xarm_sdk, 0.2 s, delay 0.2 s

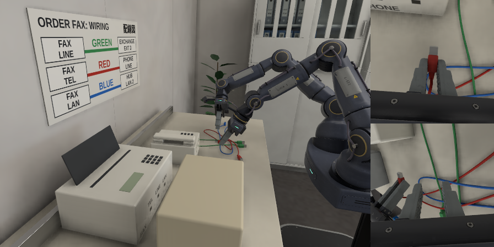R 587 -95 81, -1 71 -70, 1 -70 -71, 28. L 547 41 58, 50 4 -87, 9 -100 0, 13. Base. Camera 459 1021 492, 24 -91 -34, -97 -26 2
right.set_servo_cartesian([587.2, -94.5, 80.9, -134.8, 0.1, 0.8])
right.set_gripper_position(215)
left.set_servo_cartesian([546.8, 41.1, 57.6, 179.9, -30.1, 5.1])
left.set_gripper_position(98)
base.move(0.0, 0.0, 0.0)

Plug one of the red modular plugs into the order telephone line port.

right.set_servo_cartesian([587.2, -94.7, 80.9, -134.8, 0.1, 0.8])
left.set_servo_cartesian([556.2, 48.2, 56.6, 179.9, -30.1, 5.1])
left.set_gripper_position(0)
base.move(0.0, 0.1, 0.0)
